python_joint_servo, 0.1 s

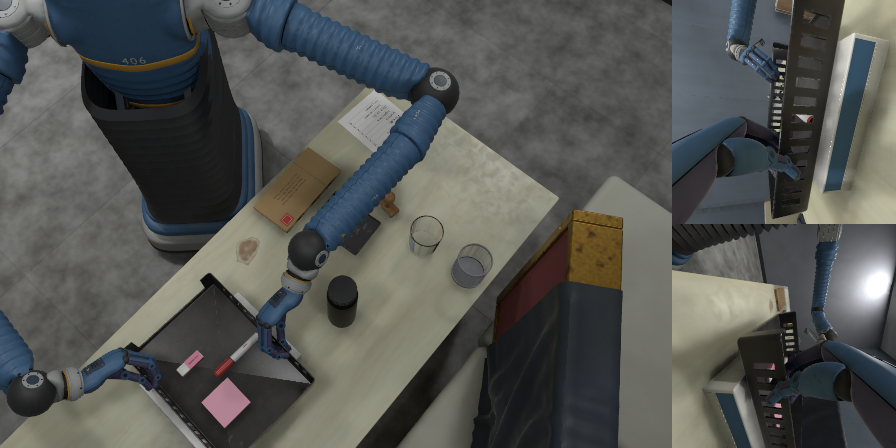R joints 84 24 -69 69 127 -73 -115, 877 41 100, 27 59 -76, -77 60 19, 1, tips 15 36 144, 23 53 142, 5 52 142, -11 52 138. L joints 82 66 -76 111 59 -34 -17, 816 339 96, 63 14 -77, -43 89 -19, 0, tips 15 -40 143, 22 -56 142, 6 -54 142, -10 -53 138. Torso joints 231. Camera 1101 430 1486, -38 3 -93, 6 100 0
right.servo_j([1.462, 0.411, -1.201, 1.200, 2.220, -1.282, -2.008])
right.gripper.move(0.001)
right.move_thumb(0.015, 0.036, 0.144)
right.move_index(0.023, 0.053, 0.142)
right.move_middle(0.005, 0.052, 0.142)
right.move_ring(-0.011, 0.052, 0.138)
left.servo_j([1.431, 1.157, -1.328, 1.943, 1.031, -0.594, -0.304])
left.gripper.move(0.000)
left.move_thumb(0.015, -0.040, 0.143)
left.move_index(0.022, -0.056, 0.142)
left.move_middle(0.006, -0.054, 0.142)
left.move_ring(-0.010, -0.053, 0.138)
torso.move(0.231)

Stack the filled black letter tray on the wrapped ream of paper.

right.servo_j([1.465, 0.414, -1.205, 1.208, 2.212, -1.271, -1.998])
right.move_thumb(0.015, 0.037, 0.144)
right.move_middle(0.005, 0.053, 0.142)
right.move_ring(-0.011, 0.053, 0.138)
left.servo_j([1.431, 1.157, -1.328, 1.944, 1.026, -0.596, -0.299])
